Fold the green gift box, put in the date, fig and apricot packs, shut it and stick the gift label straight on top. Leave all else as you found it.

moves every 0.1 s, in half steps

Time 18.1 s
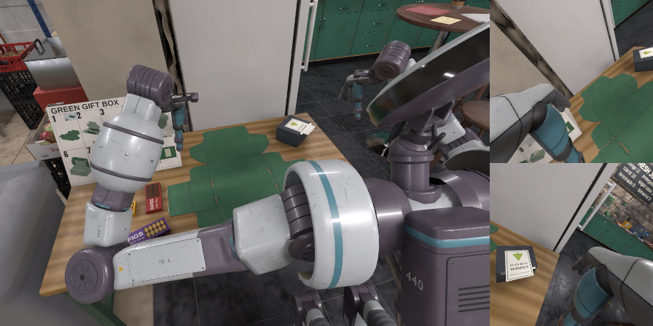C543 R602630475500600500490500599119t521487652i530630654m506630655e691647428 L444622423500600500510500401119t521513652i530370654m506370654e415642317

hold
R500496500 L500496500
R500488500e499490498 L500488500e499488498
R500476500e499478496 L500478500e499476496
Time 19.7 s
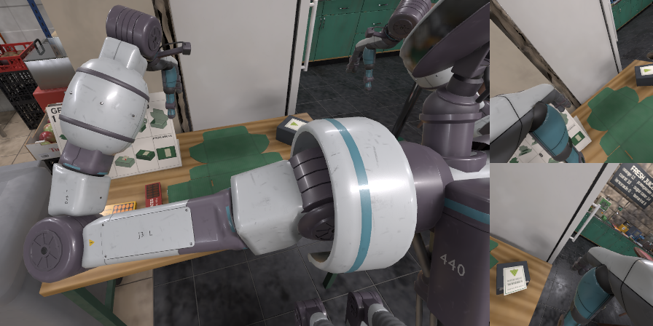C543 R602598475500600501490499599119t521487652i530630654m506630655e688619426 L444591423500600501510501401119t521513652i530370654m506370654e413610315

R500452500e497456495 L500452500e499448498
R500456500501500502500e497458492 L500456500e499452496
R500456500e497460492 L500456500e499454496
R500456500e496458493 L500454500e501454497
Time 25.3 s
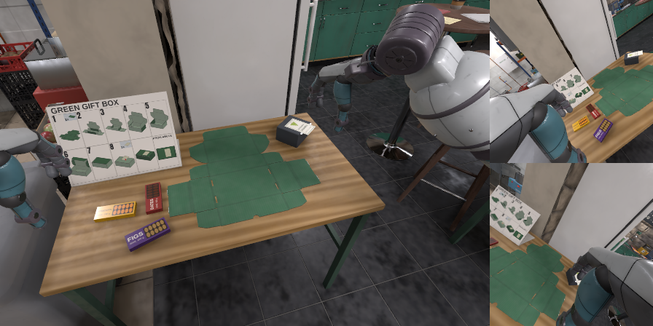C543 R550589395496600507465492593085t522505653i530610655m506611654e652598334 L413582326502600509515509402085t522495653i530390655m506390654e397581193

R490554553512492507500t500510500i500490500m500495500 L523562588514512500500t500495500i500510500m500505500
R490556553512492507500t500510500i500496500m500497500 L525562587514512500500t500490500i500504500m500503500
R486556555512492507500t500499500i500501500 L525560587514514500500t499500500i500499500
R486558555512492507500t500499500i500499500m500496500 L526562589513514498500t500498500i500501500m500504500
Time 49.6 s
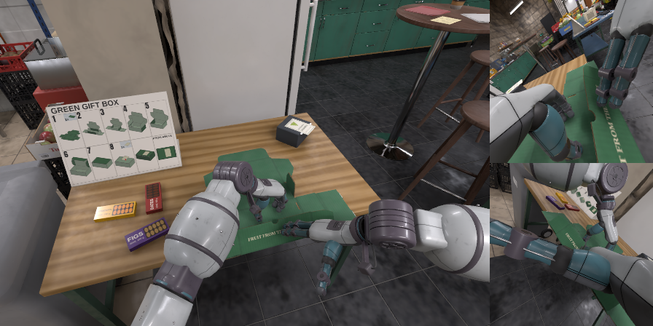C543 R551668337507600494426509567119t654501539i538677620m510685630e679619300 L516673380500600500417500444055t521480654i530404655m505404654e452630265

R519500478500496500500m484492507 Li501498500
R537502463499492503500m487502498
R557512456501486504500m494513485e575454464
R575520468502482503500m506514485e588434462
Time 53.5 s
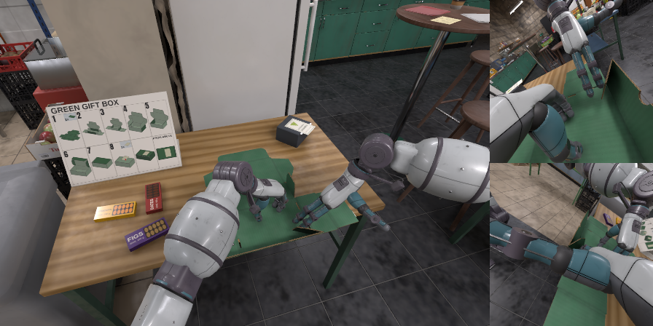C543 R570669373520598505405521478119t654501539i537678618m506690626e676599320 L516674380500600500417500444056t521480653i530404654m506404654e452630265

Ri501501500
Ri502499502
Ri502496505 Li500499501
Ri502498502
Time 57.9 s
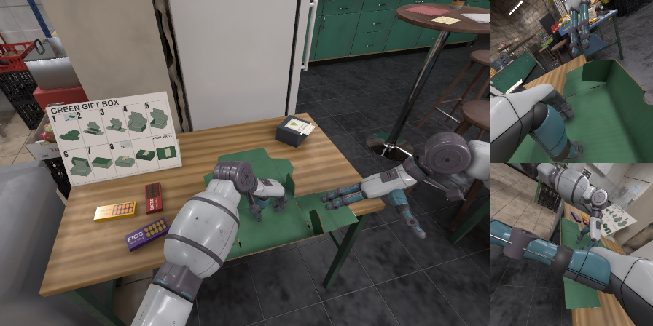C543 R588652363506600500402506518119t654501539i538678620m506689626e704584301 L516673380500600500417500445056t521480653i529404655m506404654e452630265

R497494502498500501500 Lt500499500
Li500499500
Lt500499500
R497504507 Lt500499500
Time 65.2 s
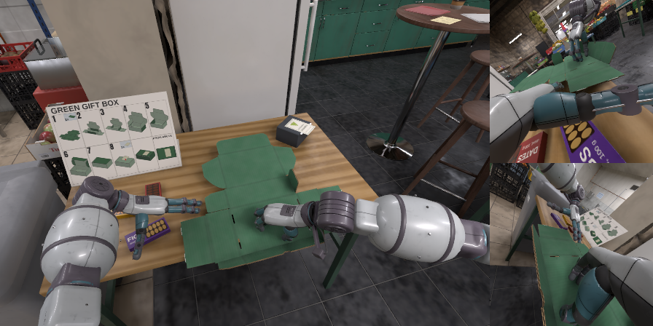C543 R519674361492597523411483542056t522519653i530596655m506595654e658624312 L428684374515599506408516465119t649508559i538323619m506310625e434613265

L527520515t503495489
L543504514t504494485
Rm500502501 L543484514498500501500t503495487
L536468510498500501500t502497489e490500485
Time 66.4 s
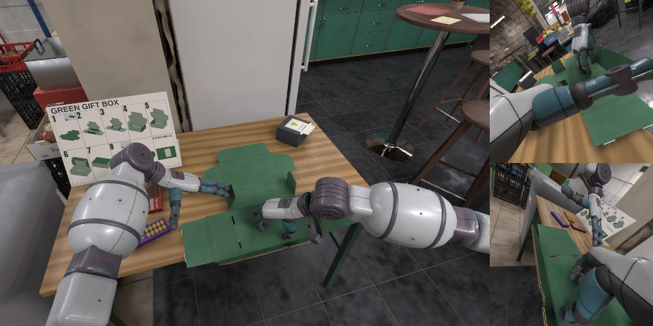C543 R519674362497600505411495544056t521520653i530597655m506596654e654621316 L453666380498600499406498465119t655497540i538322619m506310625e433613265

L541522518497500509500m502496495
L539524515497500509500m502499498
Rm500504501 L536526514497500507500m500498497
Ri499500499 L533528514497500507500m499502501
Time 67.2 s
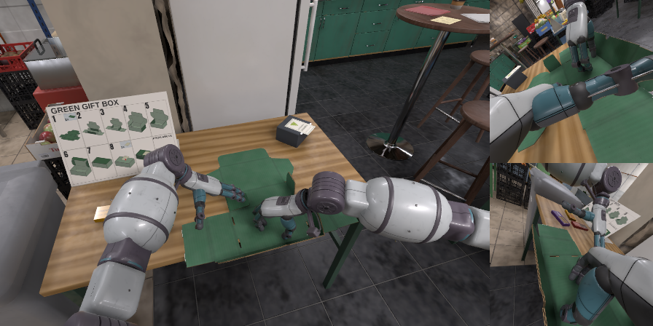C543 R519674362498600501411498545056t521520653i529596654m506596654e653620318 L464674384490599497407489465119t655497540i538323620m505313629e440616270

Rt500503500 Lm499503505
Lm501499499
L498504504m503496495
Lm505494492
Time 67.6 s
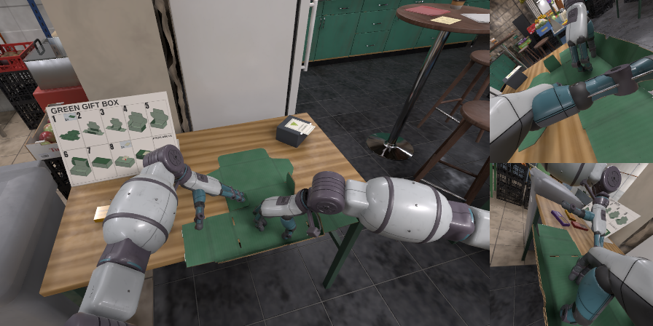C543 R519673362498600501411498545056t521520653i529596655m506596655e653620318 L464674384490599497407490465119t655497540i538323620m506314630e440616270

Rm500505501 Lm505493492
L499504503m504493492
Lm500494492
Ri501500499 Lm496494492
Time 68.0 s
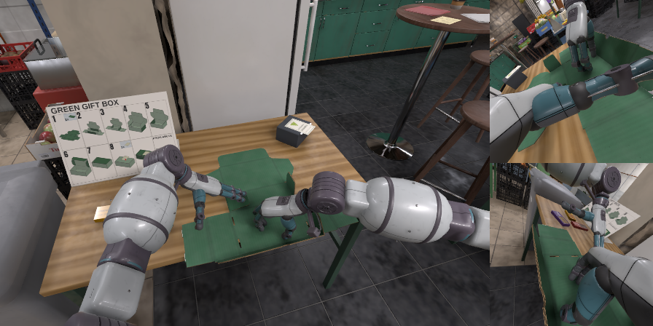C543 R519674362498600501411498545056t521520653i529596655m506596654e653620318 L464675384490599497407489465119t655497540i538323620m509306621e440616270

Lm493494491
Ri501500500 Lm492495491
Lm493499498
Ri499500501 Lm498501502
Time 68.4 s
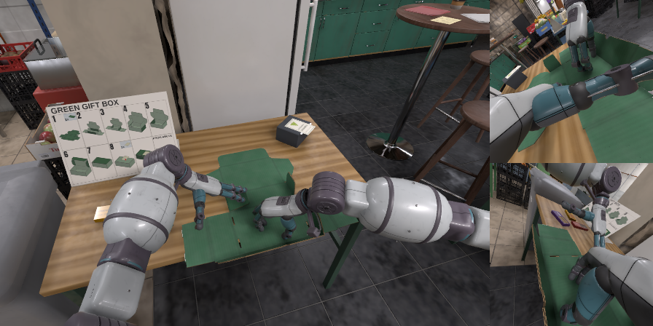C543 R519674362498600501411498545056t521520653i530596654m506596654e653620318 L464675384490599497407489465119t655497540i538323620m500302614e440616270

Ri499500500 Lm504502504
Lm510506508
Lm513508511
Lm512504505
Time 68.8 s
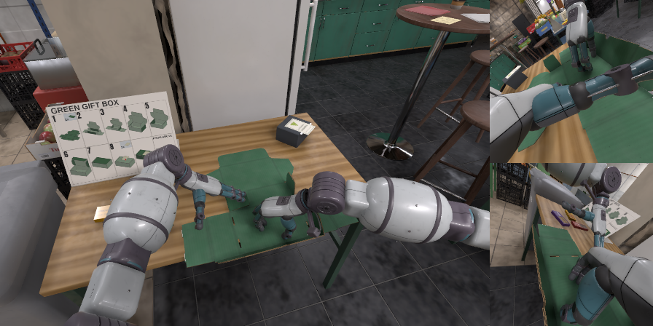C543 R519674362498600501410498545056t521520653i530596654m506596654e653620318 L464675384490599497407489465119t655497540i538323620m512310626e440616270

Rm499505502 Lm506496494
Lm496494492
Lm486494492
Lm483495491
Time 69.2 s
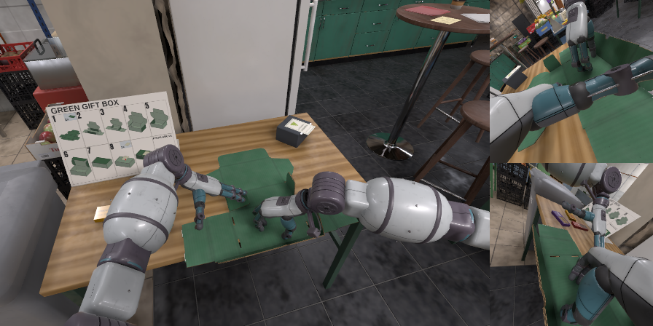C543 R519674362498600502410498544056t521520653i530596654m505596654e653620318 L464675384490599497407489465119t655497540i538323620m506304618e440616270

Rt500503501m500505502 L499506506m483495491
Lm489496492
Lm500496493
R501524502t501503500 Lm510501503
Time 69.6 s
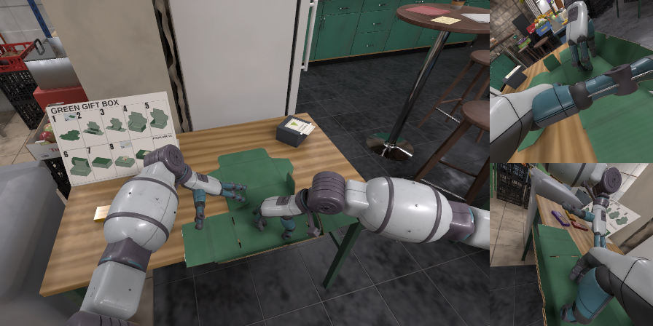C543 R519673362498600501410498544056t521520654i530596654m506596654e653620318 L464675384490599497407489465119t655497540i538323620m496300610e441616271

Lm512508513
Lm508510514
Lm507511514
Lm506513514
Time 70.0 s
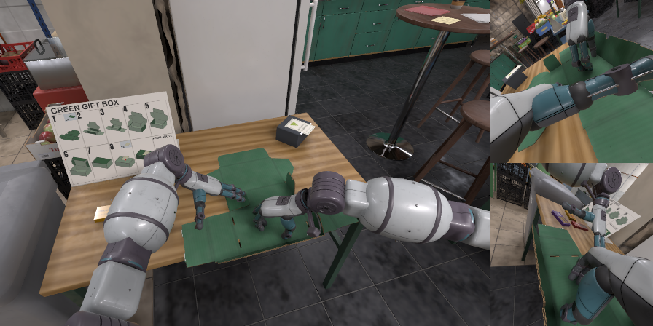C543 R519673362498600501410498544056t521520654i530596654m506596654e653620318 L464675384490599497407489465119t655497540i538323620m508311626e441616271

L488494501499500498500m505513513
Rt501503499 L475480495501500497500m501509509
L459466489502498496500m497501501
L450456483501498494500m492490489
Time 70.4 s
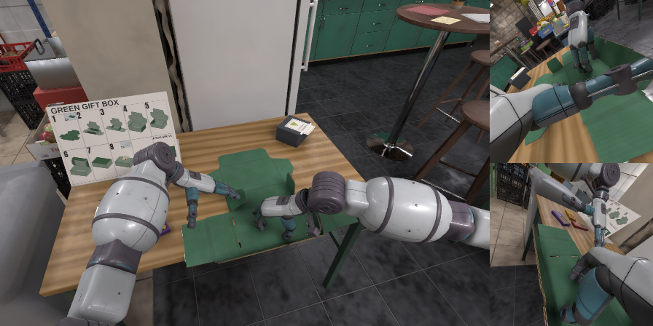C543 R519674362498600501410498544056t521520653i530596654m506596655e653620318 L459669382492600498407492464119t655497540i538323620m508319635e438615268

L440454473501494494500m493487486e455482465
Rm500504502 L438454462501490494500m498492492
L438464458499490496500m502499499
L447470464499490496500
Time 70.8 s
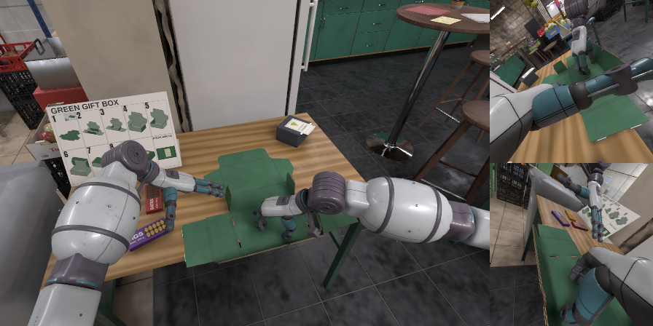C543 R519673362498600502410497544056t521520653i530596654m506596655e653620318 L447660374496600499409495459119t655497540i538323620m505310625e428612259

L465480477
L484492491
Rm500505501 Lm501500500
Rt500503501
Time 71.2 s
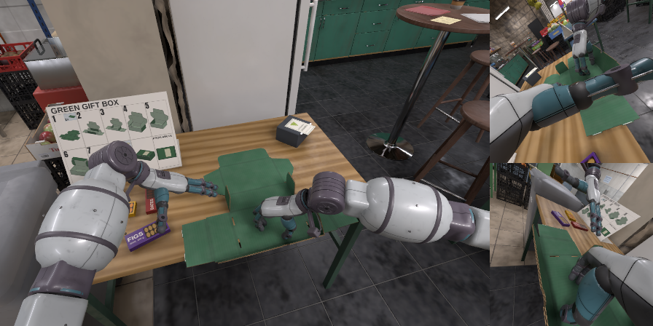C543 R519674362498600502410497544056t522520653i530596654m506596655e653620318 L444658372496600499410496457119t655497540i538323620m506310625e425611255

hold
R501508502 L501500480500496500500
R501486502t500503500 L509494446498490501500
R497474514500490500500 L514488411498486501500
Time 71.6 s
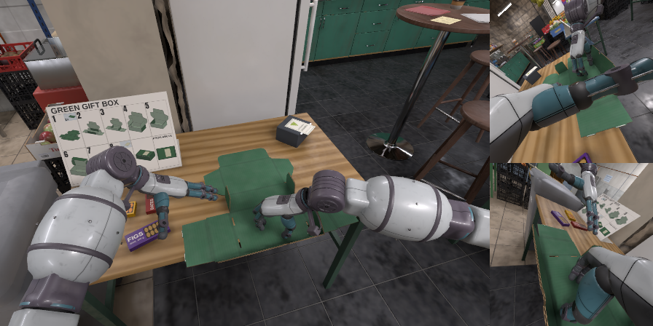C543 R519672363498600501410498544056t522522654i530596654m506600656e653619318 L445657365496600498412495453119t655497540i538323620m506310625e423612250

R491472533500476500500t499500500m500499500e490460536 L518482391498482501500
R488486547500466500500t500498500m500496499e480454545 L518482384498482501500
R486496555498462501500t500498500e470462542 L521486384498482501500
R486506558498460501500 L522490386497482499500
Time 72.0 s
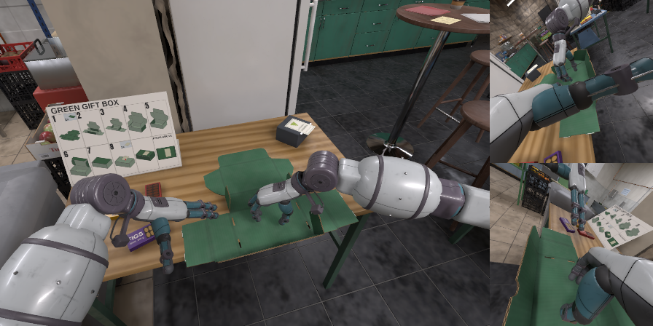C543 R516669372498600501402498521055t521521654i530596654m506597655e649612326 L449653342494600497419493442119t655497540i538323620m507310625e414612225

R487508559498462501500 L523494388497482499500
R489522541500472500500 L530504388497484499500
R495538521500486500500 L538516385497486499500
R498546504500494500500 L544522386497486499500
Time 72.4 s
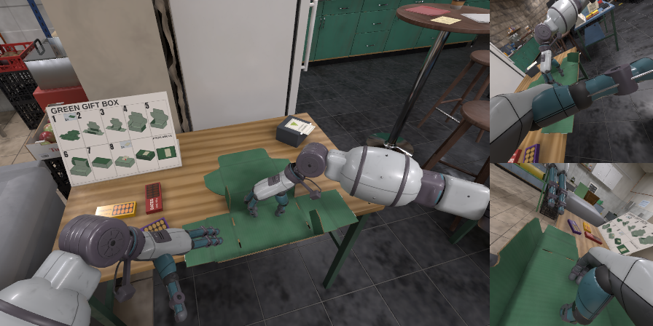C543 R514673380498600500400498504056t522520653i530596654m506597655e642610330 L456654319493600495427492433119t655497540i538323620m507310625e408606202

R500540500 L543526389497486499500
R503544498t499500500 L540538398497486499500
R503544498 L535556416498486497500
L529572447498488497500
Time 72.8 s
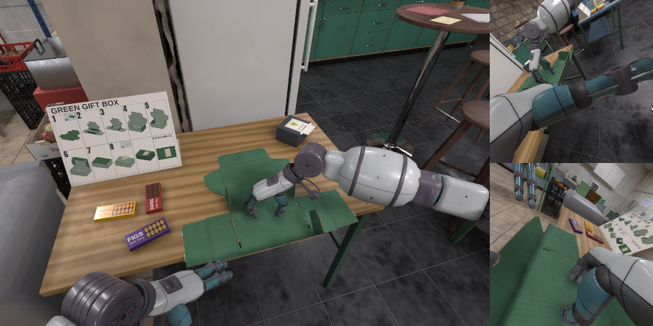C543 R514674380500600500400500504056t521519653i530596654m506596654e640610331 L464662298494600494434492425119t655497540i538323620m507310625e405597182

L522584483499490498500
L518580512
L517566532
L512540533500500500500
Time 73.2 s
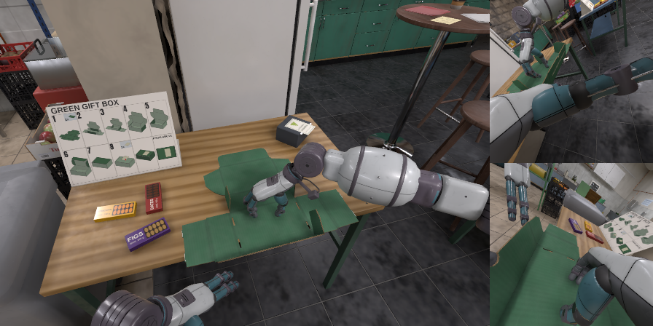C543 R514674380500600500400500504056t522519653i530596654m506596654e640610331 L468677300495600493437491423119t655497540i538323620m507310625e410606181

Rt499501501i501501501 L506520520
hold
hold
hold
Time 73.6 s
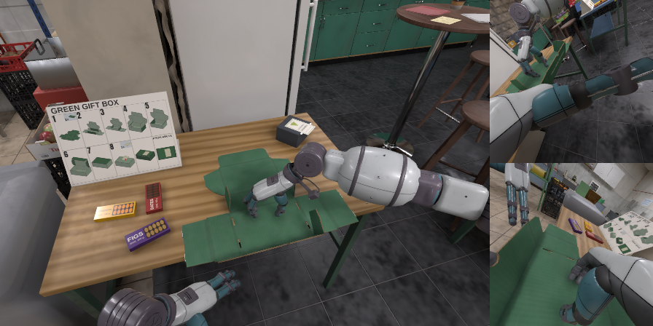C543 R514673380499600500400500504056t522520653i530595655m506596655e640610331 L469678301494600493437491423119t655497540i538323620m507310625e412609182

Rm499499500
hold
Ri500502500 L498500508
Rt498501501 L497500509
L497500507
hold
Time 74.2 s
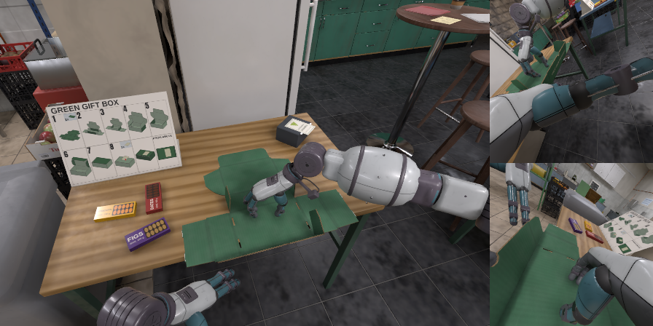C543 R514673380500600500400500504055t522520654i530596655m505596655e639610331 L468678301494600494437491423119t655497540i538323620m507310625e412609183

Rt498501500m501500500
L493500512
L476488533498506501500
L459474554497514502500
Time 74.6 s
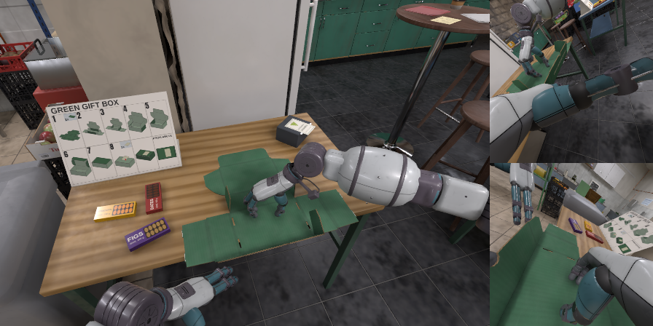C543 R514673380500600500400500504055t522520653i530596654m506596654e640610331 L466676304494600493435491425119t655497540i538323620m507310625e411609184

L451466577497520502500
L453470587497524502500
L467472597497528502500m499500501
Rm500501500 L483476601495530503500m497500500
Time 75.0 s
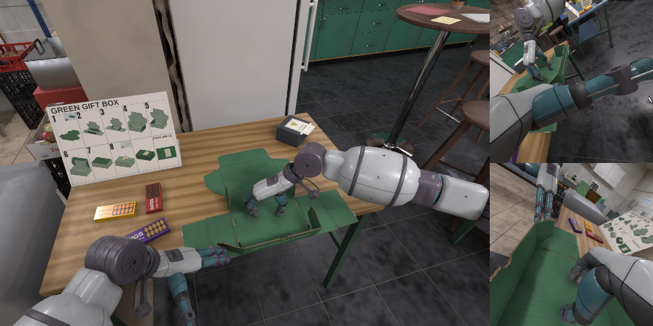C543 R514674380500600500400500504055t522520653i530596654m506596654e640610331 L458669321491599493422488439119t655497540i538323620m508311627e411611201

L507482599496530505500m496499499
Rt498501500 L526488591496528505500m495498496
L541494579497526507500m496497494
L548498564497524507500m499496493
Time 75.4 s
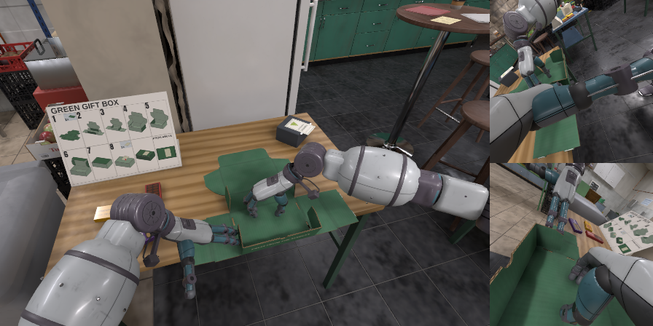C543 R514674380500600500400500504056t522520653i530596654m506596654e640610331 L463666338486599493412484456119t655497540i537324620m502310624e417617225

Ri500502501 L546504546497522507500m503496494
L541508532497518507500i500498498m504500501
L536512524497516507500i501497496m502502504
L530512519498512504500i501497496m501503505
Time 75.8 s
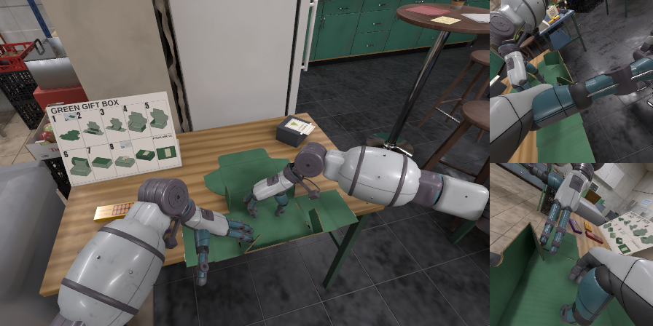C543 R514673380499600500400499504056t522520653i530596655m506597654e640610331 L471667344481598494407479469119t655497540i537322618m506309623e422619237

L518508512498508501500i502498497
Rt497501501 Li502500499
Li502502502
Ri500503500 Li501503504
